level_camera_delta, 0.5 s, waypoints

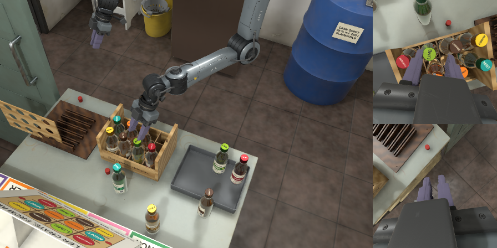R -329 1009 1167, -34 92 -21, -52 0 85, 15. L -118 1056 744, -31 91 -28, -67 0 74, 43. Base. Camera 2134, 5 80 60, 100 -6 0

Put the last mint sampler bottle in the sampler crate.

R500500500 L435497378484479515503 B500500500
